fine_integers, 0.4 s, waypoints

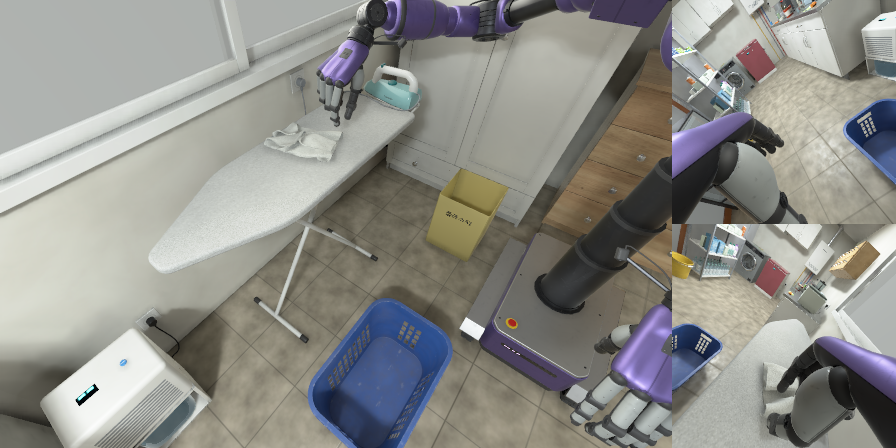R 345 -986 971, 11 -1 -99, 99 -4 11, 25, tips 26 46 217, 33 117 219, 5 77 130, -18 70 115, -37 68 104. L 662 -5 792, 0 0 -100, -100 0 0, 168, tips 26 19 216, 37 -182 218, 7 -183 219, -22 -184 213, -49 -181 180. Camera 1195 -330 1591, -51 -42 -75, -62 78 -1
34537,-98581,97122,21998,21158,1119,2460,2602,4619,21732,3324,11732,21933,547,7665,13030,-1774,7015,11526,-3728,6833,10429,66179,-485,79157,22200,-22207,15,16800,2632,1850,21620,3685,-18241,21829,699,-18299,21924,-2190,-18387,21279,-4902,-18080,17999

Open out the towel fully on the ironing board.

35726,-99744,91831,18922,24644,570,2512,2614,4603,21735,3426,11780,21939,310,7662,13024,-1788,7017,11523,-3727,6823,10428,66207,-475,79109,22202,-22204,-14,16800,2629,1847,21621,3686,-18234,21832,698,-18292,21926,-2192,-18386,21279,-4902,-18077,18001
